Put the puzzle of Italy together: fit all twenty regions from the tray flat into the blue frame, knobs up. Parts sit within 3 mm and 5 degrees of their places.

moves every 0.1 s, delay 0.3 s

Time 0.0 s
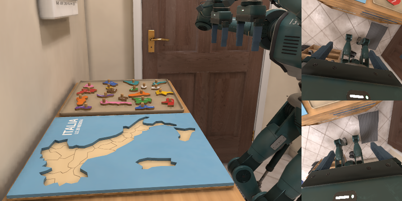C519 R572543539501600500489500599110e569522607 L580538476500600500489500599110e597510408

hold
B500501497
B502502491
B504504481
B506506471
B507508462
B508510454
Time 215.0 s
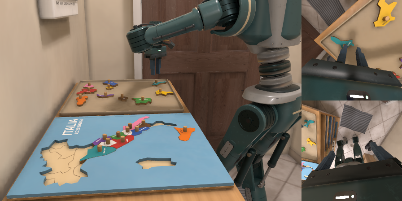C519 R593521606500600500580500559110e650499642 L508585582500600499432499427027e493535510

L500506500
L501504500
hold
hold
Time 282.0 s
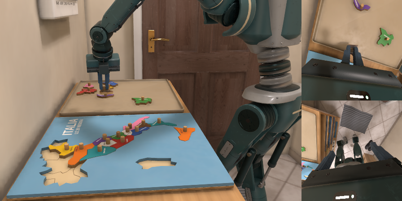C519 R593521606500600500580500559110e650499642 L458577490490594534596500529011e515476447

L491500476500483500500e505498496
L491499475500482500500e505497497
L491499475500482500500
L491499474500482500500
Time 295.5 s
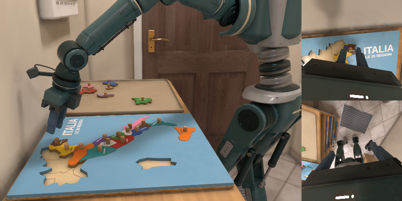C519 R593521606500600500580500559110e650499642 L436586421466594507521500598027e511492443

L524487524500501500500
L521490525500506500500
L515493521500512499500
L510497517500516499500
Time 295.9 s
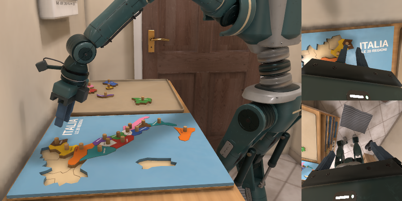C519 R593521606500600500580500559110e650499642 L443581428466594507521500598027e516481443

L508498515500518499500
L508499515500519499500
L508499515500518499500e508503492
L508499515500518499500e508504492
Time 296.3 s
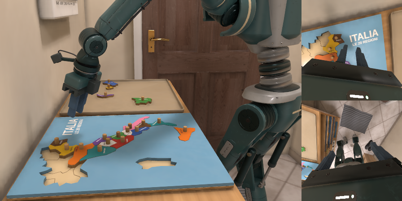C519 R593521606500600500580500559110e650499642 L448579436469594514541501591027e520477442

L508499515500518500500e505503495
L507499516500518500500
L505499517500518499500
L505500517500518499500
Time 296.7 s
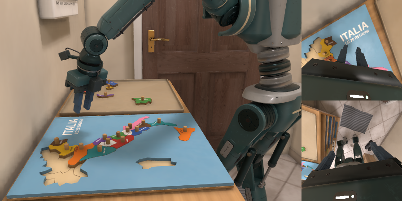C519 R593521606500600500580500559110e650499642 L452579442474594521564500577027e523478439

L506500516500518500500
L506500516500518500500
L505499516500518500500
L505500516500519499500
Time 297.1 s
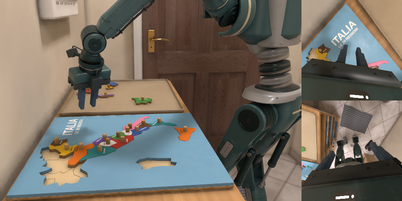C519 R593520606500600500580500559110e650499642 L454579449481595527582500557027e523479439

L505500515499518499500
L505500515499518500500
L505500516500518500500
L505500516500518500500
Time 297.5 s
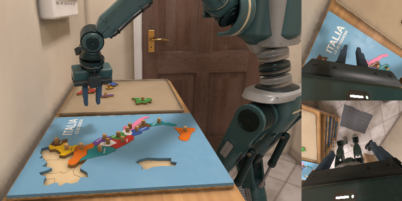C519 R593521606500600500580500559110e650499642 L456578456490595530594500533027e522481439

L505500515499518500500e497506499
L504500516499518500500
L503499517500518500500
L503500515500518500500
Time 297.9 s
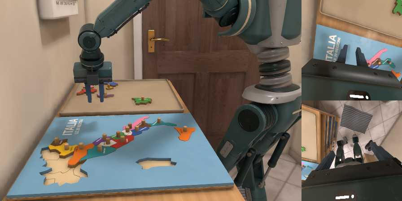C519 R593520606500600500580500559110e650499642 L458578462498595531600500507027e521482439

L503500515500518500500
L503500516499518500500
L503500515499518500500
L502500515500518500500
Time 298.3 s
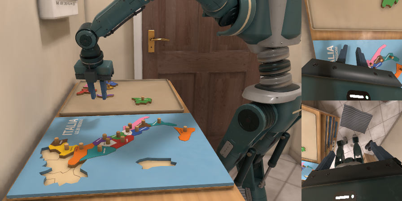C519 R593521606500600500580500559110e650499642 L460578469506595530598500480027e518484440

L502501515500518500500
L502501514499518500500
L503502515499518500500
L502501515500518500500
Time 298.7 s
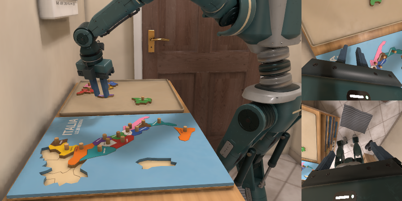C519 R593521606500600500580500559110e650499642 L461578476513595527589500455027e515487442

L502500515500518500500
L501499514500518501500
L501500514500518501500
L501501515500518500500
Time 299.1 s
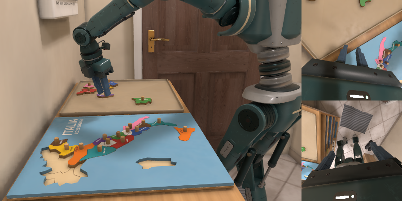C519 R593521606500600500580500559110e650499642 L462578482520596521574500433027e511490444

L500501516500518500500
L500501515499517500500
L500501515499518501500
L501501515500518501500
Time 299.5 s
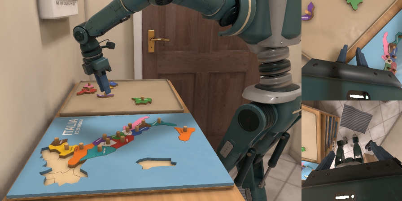C519 R593521606500600500580500559110e650499642 L462579488524596515554500416027e508494446

L501501515500518500500
L500501514500518500500
L499501514500518501500
L499501514500518501500
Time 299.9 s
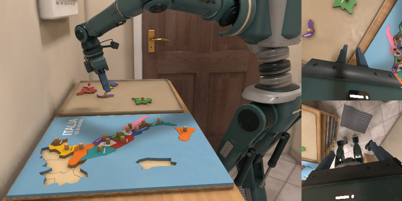C519 R593520606500600500580500559110e650499642 L462579494527596508530500405027e505499449

L499501515500518500500
L499502515500518500500
L498502515500518501500
L498502514500518501500
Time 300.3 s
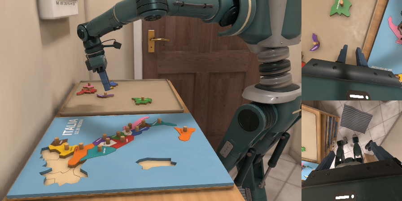C519 R593520606500600500580500559110e650499642 L462579500527596501504500400027e501505453

L498501514500518501500
L498502514500518500500
L497502515500518500500
L498502515500518500500
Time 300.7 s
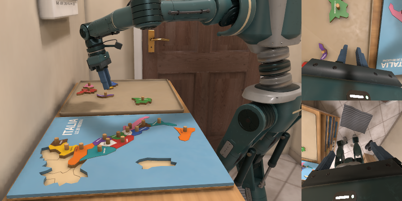C519 R593521606500600500580500559110e650499642 L461580506525597494477499403027e498511457

L498502515501518501500
L497502514501518501500
L497501515500518501500
L496501515500518500500e495507515
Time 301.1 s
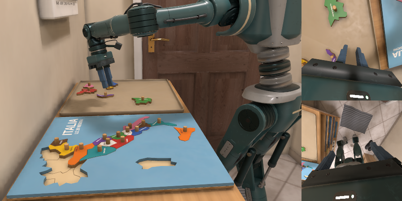C519 R593521606500600500580500559110e650499642 L460581513522597488452500412027e496517463

L496502514500518500500
L496503514500518501500
L497504515500517501500
L494505520501513500500
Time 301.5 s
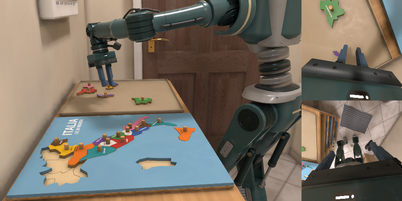C519 R593520606500600500580500559110e650499642 L459581518519597483433500426027e494520467

L493507525501508500500
L492509524500504500500
L493509518
L495508509
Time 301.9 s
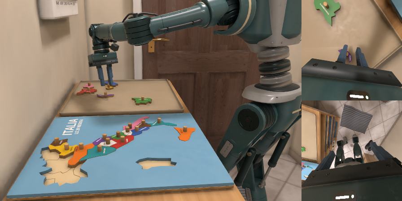C519 R593521606500600500580500559110e650499642 L456584527514597480418500443027e492525477

L499507503
L500505500
L500504500
hold
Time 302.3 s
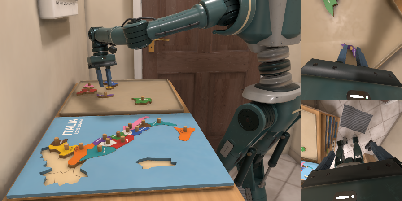C519 R593521606500600500580500559110e650499642 L454587532514597480417500444027e491528483

hold
hold
hold
hold
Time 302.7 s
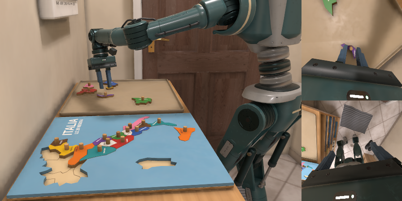C519 R593521606500600500580500559110e650499642 L454588532514597480417500444027e491528483

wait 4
L500501500
L499502501
L499504501
L499505500
L500505500
L500505500
L499505500
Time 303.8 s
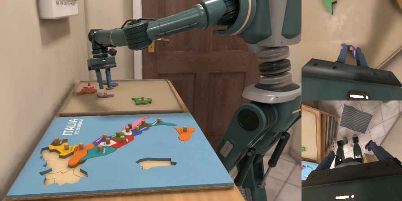C519 R593521606500600500580500559110e650499642 L454589532514597480417500444027e491529484

L499506500
L500505500
L500505500
L500505500
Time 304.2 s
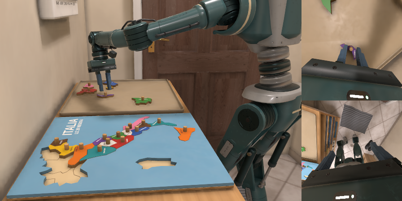C519 R593521606500600500580500559110e650499642 L454591532514597480417500444027e492529484

L500505501
L501505500
L501504500
L500503500
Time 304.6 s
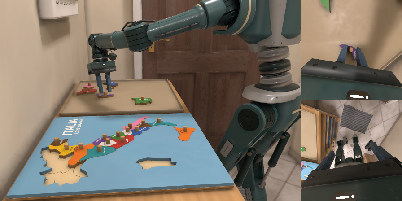C519 R593521606500600500580500559110e650499642 L454594532514597480417500444027e492530485

L500502500
hold
hold
hold
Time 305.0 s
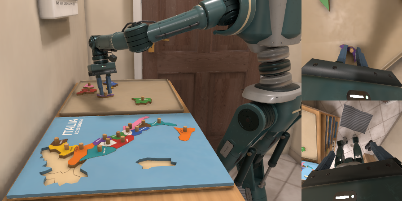C519 R593520606500600500580500559110e650499642 L454595532514597480417500444027e492531485

L500500500500500500473
hold
hold
hold
hold
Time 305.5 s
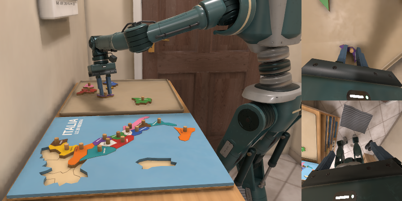C519 R593521606500600500580500559110e650499642 L454595532514597480417500444018e492531485

hold
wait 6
L500492500
L500483498
L500475489
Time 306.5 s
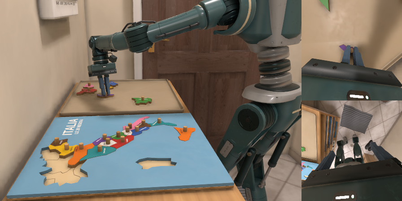C519 R593521606500600500580500559110e650499642 L454595532514597480417500444011e492531485

L501472480
L501475468
L501480459500501500500
L502486454500507500500
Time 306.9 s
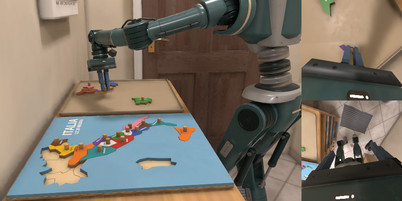C519 R593521606500600500580500559110e650499642 L454586528513597480417500444011e492526479

L503489453500512500500
L502493452500514499500
L501494452500515499500
L500495452500515500500
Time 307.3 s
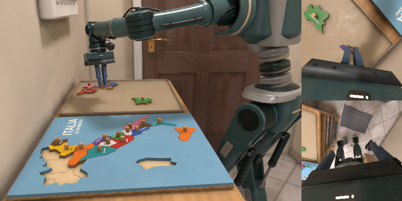C519 R593521606500600500580500559110e650499642 L455579509511597479413499452011e496516463

L501496451500515500500
L502497452500515500500e519470478
L502498452500515500500e520473480
L501497453500515500500
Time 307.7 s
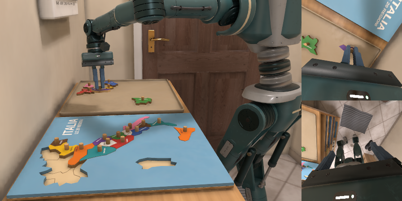C519 R593521606500600500580500559110e650499642 L455577489506597477404499472011e503502451

L501497452500515500500
L502498453500515499500
L503499453499515500500
L503500453499515500500
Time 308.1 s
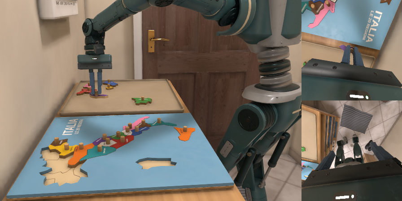C519 R593520606500600500580500559110e650499642 L456576469501597476400499494011e511491444

L502500453500515500500
L502499452500516500500
L502499452500516500500e518495489
L502501453500515500500e516500489
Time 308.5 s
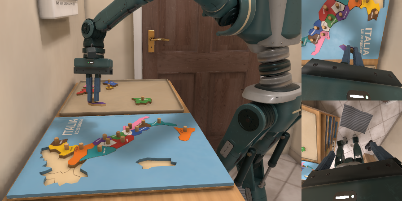C519 R593521606500600500580500559110e650499642 L457576449496597476401500516011e519484439

L501503453500515500500e514503490
L500503453499515500500e512505491
L500503453499515500500
L501503453500516500500
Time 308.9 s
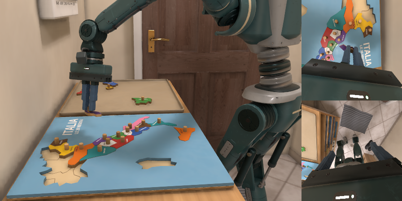C519 R593521606500600500580500559110e650499642 L458577429491597478407500538011e526483435

L502504452500515500500
L502505452500511500500
L501506453499508500500
L501509457
